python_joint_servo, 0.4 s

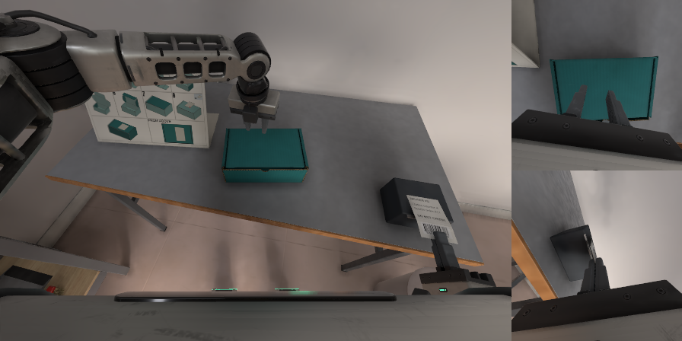R joints 11 78 -109 111 -81 -105 59, 220 -415 86, 98 -20 1, -1 0 100, 0. L joints 88 12 -98 81 79 -74 56, 509 -3 152, 20 -5 -98, -25 -97 0, 36. Torso joints 461. Base. Head 0 56. Camera 111 0 522, 56 0 -83, 0 -100 0
right.servo_j([0.195, 1.363, -1.905, 1.938, -1.412, -1.833, 1.037])
right.gripper.move(0.000)
left.servo_j([1.536, 0.216, -1.719, 1.413, 1.384, -1.289, 0.984])
left.gripper.move(0.036)
torso.move(0.461)
base.move(0.000, 0.000, 0.000)
head.move(-0.002, 0.978)

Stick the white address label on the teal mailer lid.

right.servo_j([0.185, 1.390, -1.894, 2.014, -1.510, -1.910, 0.966])
right.gripper.move(0.002)
